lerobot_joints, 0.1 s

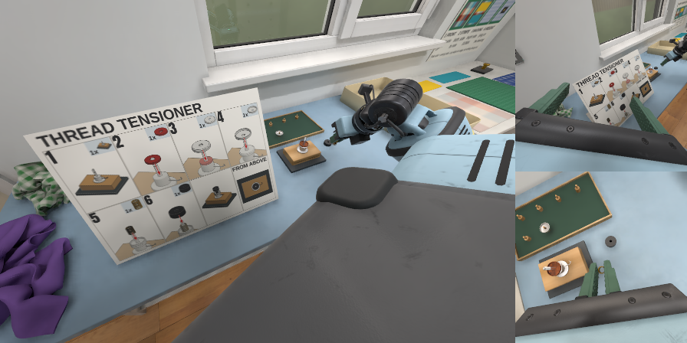R joints 2 52 51 138 -128 98 40, 356 -533 847, 45 -27 -85, -51 -86 0, 12. L joints 89 57 -15 143 -97 64 3, 421 147 1109, 58 -76 -28, -80 -47 -38, 110. Torso joints 305. Base. Head -42 50. Camera 202 -52 1202, 48 -43 -76, -67 -74 0
{"right_j1.pos": 2.1, "right_j2.pos": 51.9, "right_j3.pos": 51.2, "right_j4.pos": 137.6, "right_j5.pos": -127.8, "right_j6.pos": 98.2, "right_j7.pos": 39.8, "right_grip.pos": 11, "left_j1.pos": 89.0, "left_j2.pos": 56.5, "left_j3.pos": -14.9, "left_j4.pos": 143.4, "left_j5.pos": -96.8, "left_j6.pos": 64.4, "left_j7.pos": 3.1, "left_grip.pos": 100, "t1.pos": 305.4, "forward.pos": 0.0, "left.pos": 0.0, "turn_left.pos": 0.0, "pan.pos": -42.1, "tilt.pos": 49.9}

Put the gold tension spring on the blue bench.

{"right_j1.pos": -1.0, "right_j2.pos": 46.5, "right_j3.pos": 50.8, "right_j4.pos": 136.9, "right_j5.pos": -134.9, "right_j6.pos": 96.5, "right_j7.pos": 41.3, "right_grip.pos": 7, "left_j1.pos": 89.1, "left_j2.pos": 56.5, "left_j3.pos": -14.9, "left_j4.pos": 143.3, "left_j5.pos": -96.8, "left_j6.pos": 64.4, "left_j7.pos": 3.1, "left_grip.pos": 100, "t1.pos": 305.4, "forward.pos": 0.0, "left.pos": 0.0, "turn_left.pos": 0.0, "pan.pos": -41.9, "tilt.pos": 49.9}
